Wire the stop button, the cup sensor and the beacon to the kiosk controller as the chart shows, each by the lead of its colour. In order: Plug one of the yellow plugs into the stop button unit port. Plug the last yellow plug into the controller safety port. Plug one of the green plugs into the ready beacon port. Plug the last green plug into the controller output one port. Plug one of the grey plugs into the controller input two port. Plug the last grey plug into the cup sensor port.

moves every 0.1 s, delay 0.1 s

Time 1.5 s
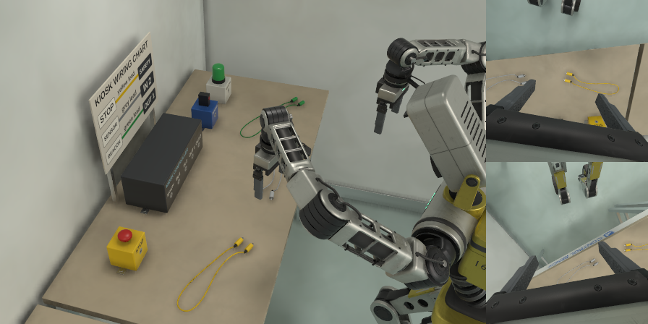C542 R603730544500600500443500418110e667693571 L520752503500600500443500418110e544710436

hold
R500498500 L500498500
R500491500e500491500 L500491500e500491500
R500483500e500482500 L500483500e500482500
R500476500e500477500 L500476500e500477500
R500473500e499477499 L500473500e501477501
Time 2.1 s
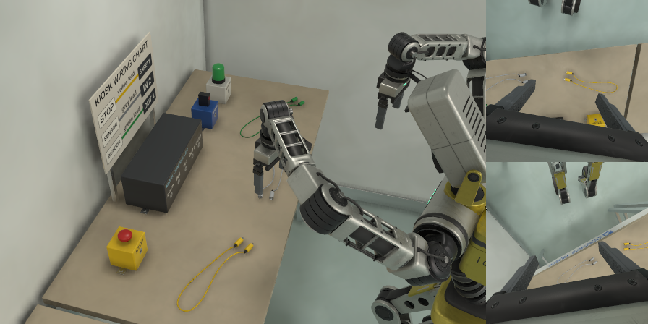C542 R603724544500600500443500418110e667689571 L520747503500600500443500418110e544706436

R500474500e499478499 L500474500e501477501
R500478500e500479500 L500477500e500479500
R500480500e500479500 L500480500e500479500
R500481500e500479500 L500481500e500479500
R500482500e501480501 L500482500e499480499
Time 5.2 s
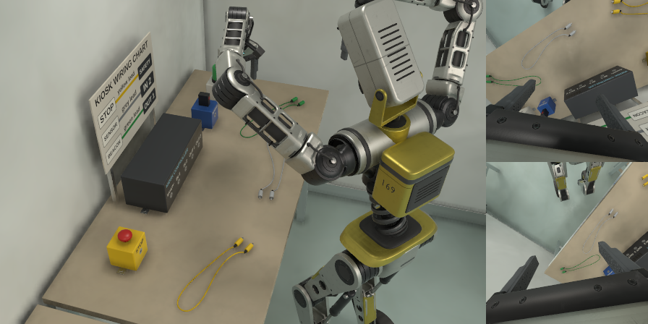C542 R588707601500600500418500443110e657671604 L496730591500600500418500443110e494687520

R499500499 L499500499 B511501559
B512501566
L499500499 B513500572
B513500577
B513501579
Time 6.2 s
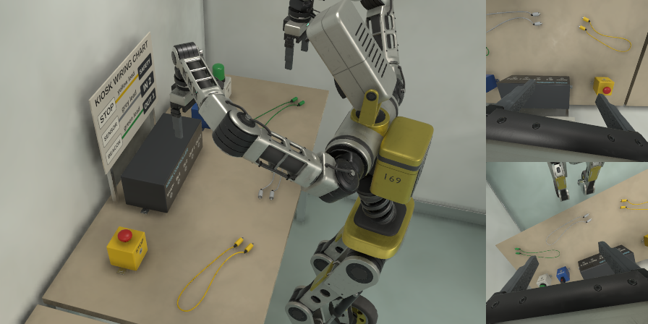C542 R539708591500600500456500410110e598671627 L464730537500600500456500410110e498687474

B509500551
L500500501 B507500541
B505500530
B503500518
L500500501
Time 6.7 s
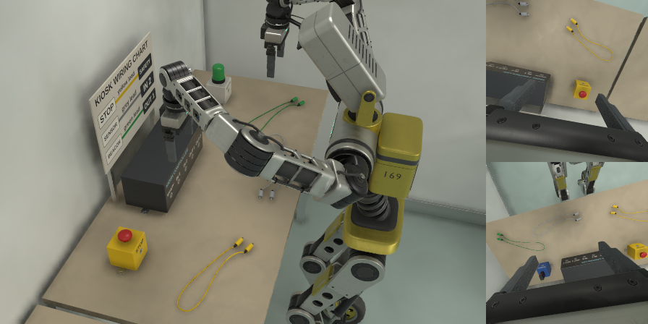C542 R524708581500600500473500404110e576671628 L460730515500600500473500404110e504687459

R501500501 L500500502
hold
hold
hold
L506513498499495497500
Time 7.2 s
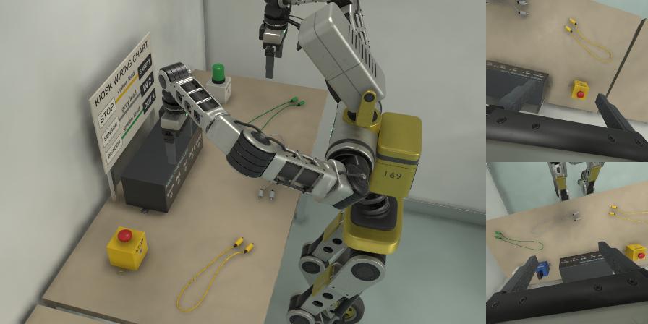C542 R524708581500600500474500403110e575671628 L460730514500600500474500403110e505687459

L512527496499488493460
L518542493499482490460
L523550492499478487460e496516484
L526555492500477486460e496519483
L525555493502476486465e497522480
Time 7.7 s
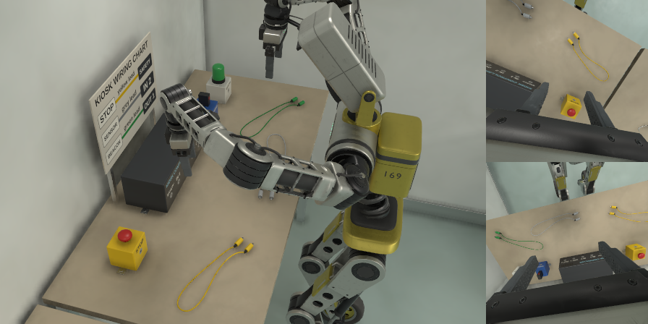C542 R524707581500600500474500403110e575671628 L467746511514599500498500400065e503693454

L525555493503476486500e497525479
L524554494504476486500e499526478
L524554495505476487500e501530476
L523554495506476488500e503538473
L523554495507476488500
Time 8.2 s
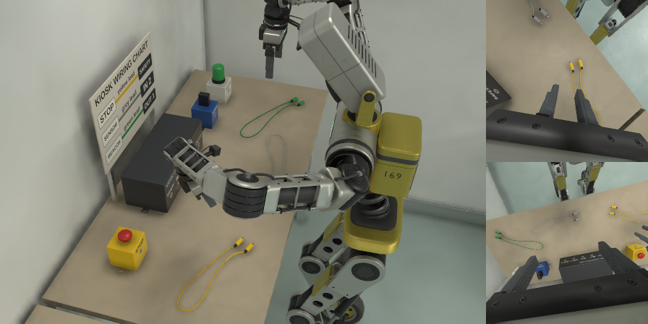C542 R524708581500600500474500403110e575671628 L480776508535592516541500409030e502706443

L522553496509476489500
L520549496509478491500e514536474
L517543496508481492500e515533477
L513534497507485494500e512524484
L509524498505489496500
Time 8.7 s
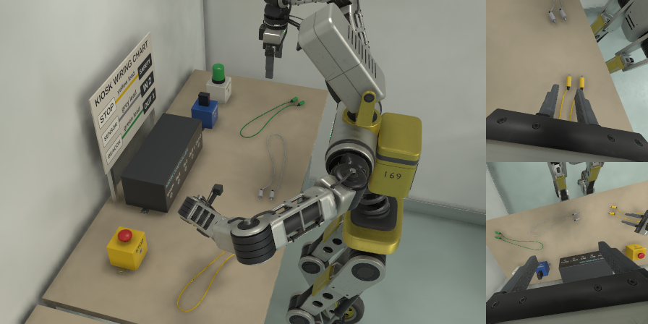C542 R524708581500600500474500403110e575671628 L491803505540580544575500433030e507726429

L505512499502494499500
L502504500501498500500
hold
hold
L504506505
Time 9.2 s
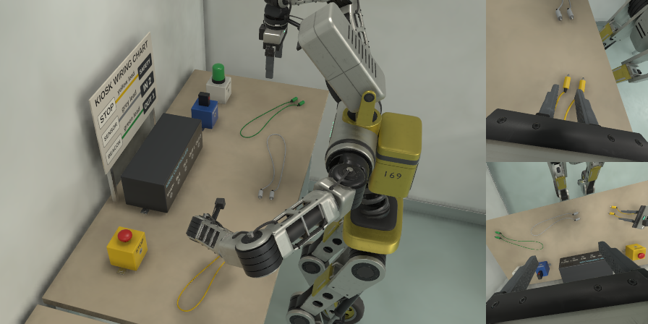C542 R524708581500600500474500403110e575671628 L494809505537576552581500442030e510730426

L508513511500501500500
L510520514500502500500
L509522512
L507519508500501500500
L504514505
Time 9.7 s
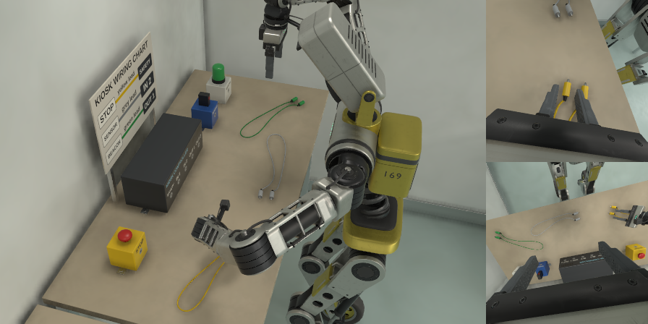C542 R524708581500600500474500403110e575671628 L498817510538576552580500440030e506734430

L501509503
L500505501
L500502500
L500501500
L500500500499500500470
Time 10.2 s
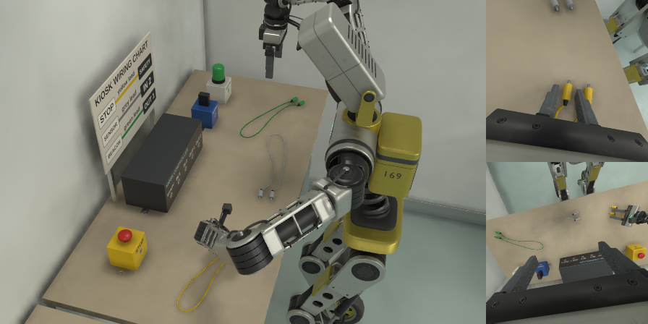C542 R524708581500600500474500403110e575671628 L499821511539576552580500440030e505736432

L500500500
L500500500500500500500
hold
hold
hold
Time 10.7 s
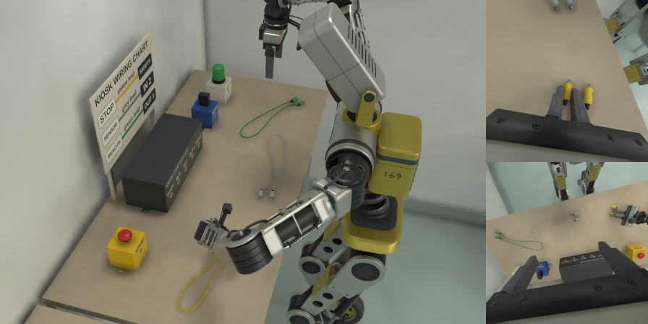C542 R524708581500600500474500403110e575671628 L499822511539577551580500440014e505736432

L499489499500498500500
L496478498500495500500
L489475497500486500500
L482478494500476500500
L476483491500472500500
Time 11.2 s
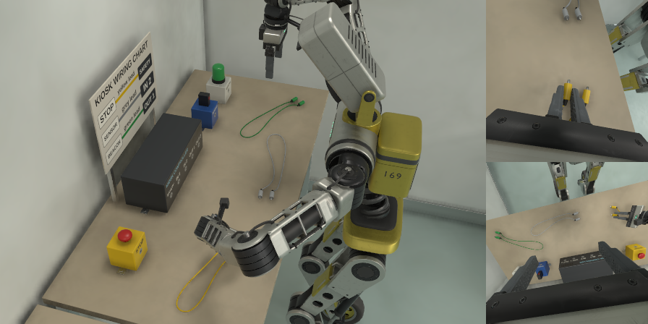C542 R524708581500600500474500403110e575671628 L495813510531577556588500452014e508732428

L473488489501471500500
L471491488501471500500e520501484
L470493487500471500500e518501486
L470495486500471500500e514501490
L470496486500471500500e511499492
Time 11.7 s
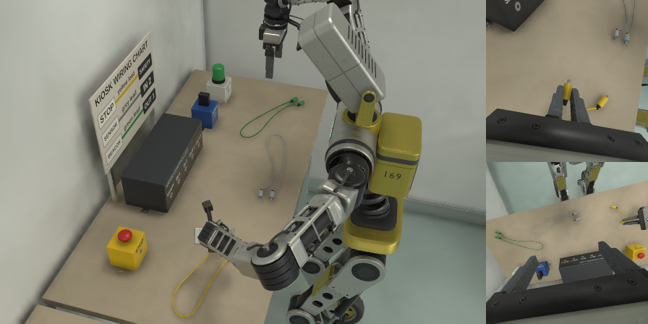C542 R524707581500600500474500403110e575671628 L480808504497577564600500504014e518730418

L470497486500471500500e509501495
L469498485500471500500e505501497
L470499485500471500500e503503499
Re500500499 L470499485500471500500e500506500
L469500485500470500500
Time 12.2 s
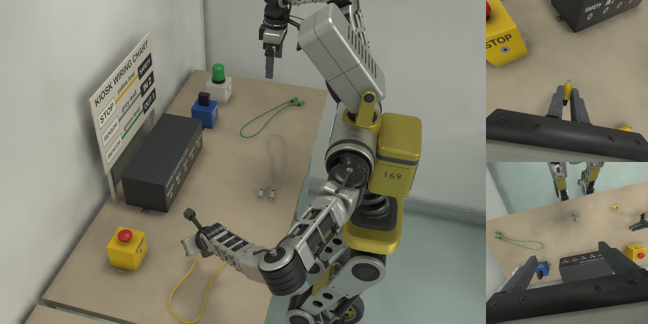C542 R524708581500600500474500403110e575671628 L464807497465576554584500554014e522731416

L469502485500470500500
L469504488500470500500
L469505489500471500500
L472506492500473500500
L476508495500476501500
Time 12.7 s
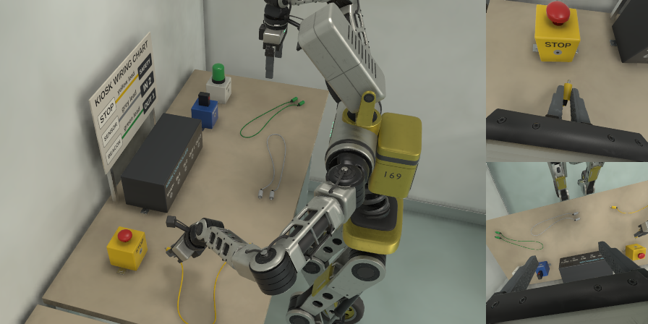C542 R524708581500600500474500403110e575671628 L448808490443577529545500589014e517736419

L480510499500484501500
L484510502500493500500
L491506502
L497502501
hold
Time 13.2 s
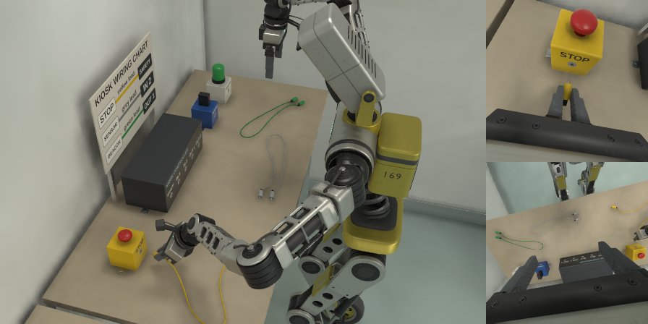C542 R524708581500600500474500403110e575671628 L440812490438576517527500596014e511740426

hold
L493500502
L486500504e491497509
L484499505500500499500
L486499504
L489500502
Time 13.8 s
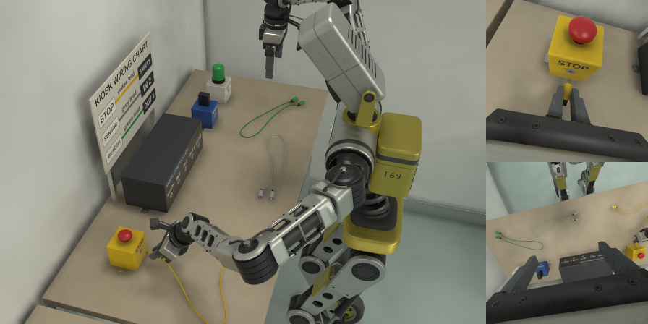C542 R524707581500600500474500403110e575671628 L435812492438577518527500596014e508739429

L491500502
L492500502
L492500502
L490500503
L489500503
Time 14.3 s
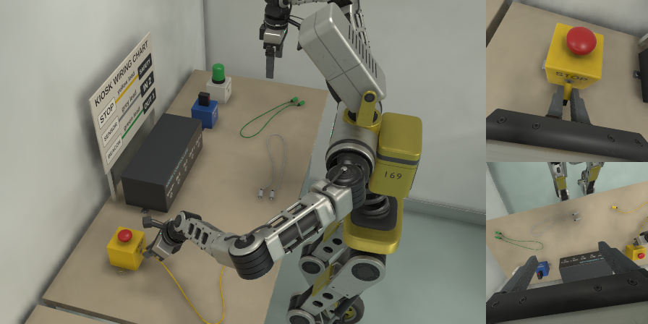C542 R524707581500600500474500403110e575671628 L431812493439577517527500596014e505740432

L490500503
hold
L494500502500500502500
hold
hold
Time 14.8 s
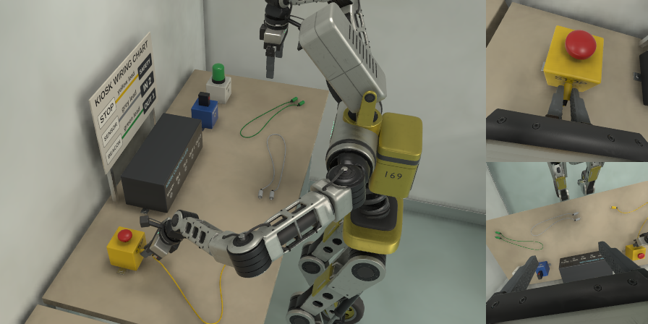C542 R524707581500600500474500403110e575671628 L430812493439578517527500596014e505740433

L498500501
L502500500
hold
L502499500
hold
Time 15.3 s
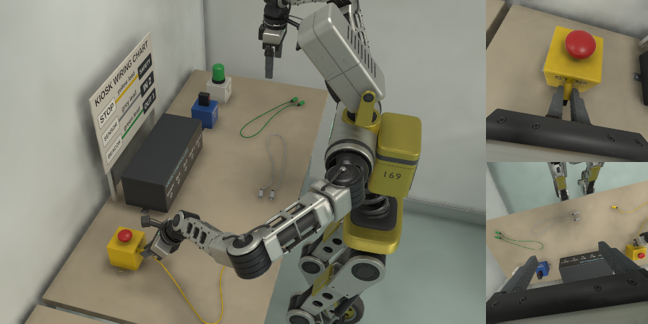C542 R524708581500600500474500403110e575671628 L430812493438577517527500596014e505740433

hold
L502499500500500500517
hold
hold
hold
hold
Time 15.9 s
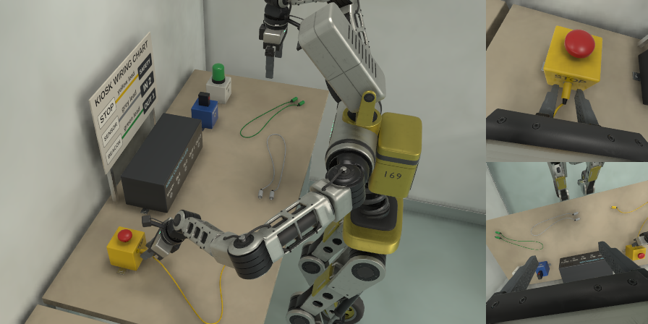C542 R524707581500600500474500403110e575671628 L430812493438577517527500596031e505740432

hold
L510494497
L521487495500502500500
L528484497500511500500
L530487501500520500500
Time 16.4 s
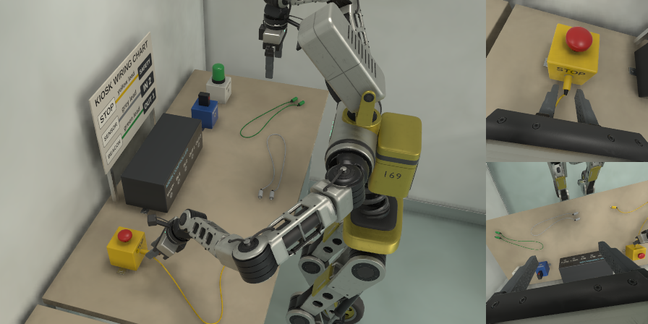C542 R524708581500600500474500403110e575671628 L436809492439577519530500595031e508739429

L531492503500526500500e521487479
L532495504500528499500e519486482
L533497505501528499500e517488485
L533498505501528500500
L533499506500529500500
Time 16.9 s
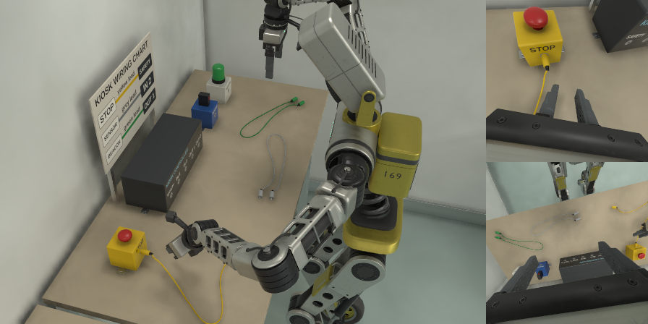C542 R524708581500600500474500403110e575671628 L453805493455577545570500571031e518732418

L534501506500529500500
L534502506500529500500
L535503506500528500500
L535503506500529500500
L535504506500529500500
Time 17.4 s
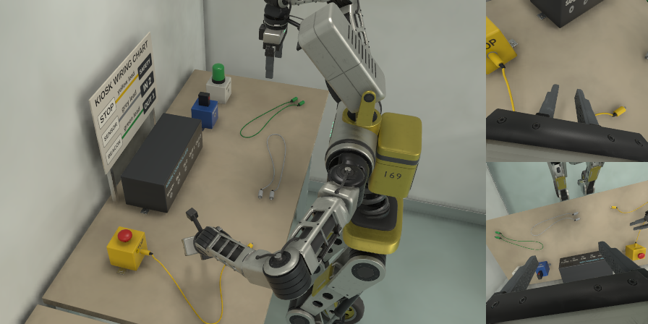C542 R524707581500600500474500403110e575671628 L472806496483577562596500527031e524732414

L534504505501529500500
L534504505500529500500
L534504504500528500500
L534505504500528499500
L531505503500526499500e489500507
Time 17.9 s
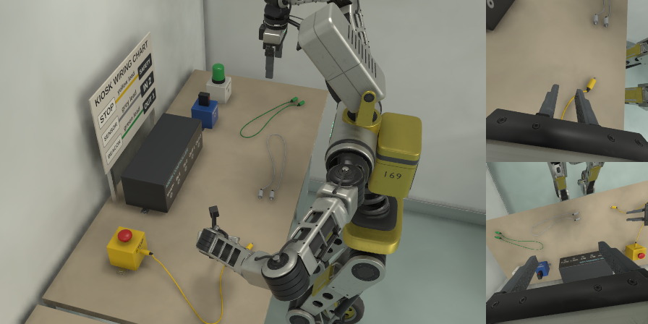C542 R524708581500600500474500403110e575671628 L490808498516577562597500475031e524734415

L527504502500523500500
L521502502500518500500
L516502501500513500500
L508501501500507500500
hold
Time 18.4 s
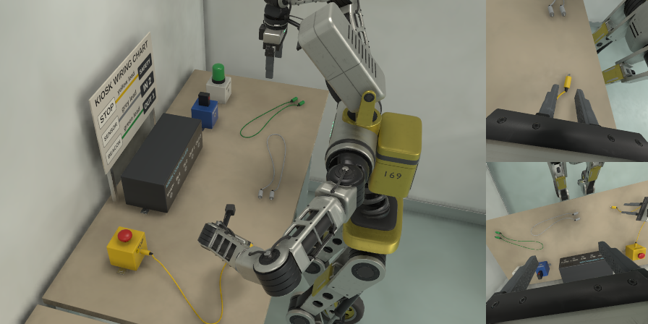C542 R524708581500600500474500403110e575671628 L502809499536577553583500444031e519734418

hold
hold
L504507505
L508514511
L510520513
L509522512
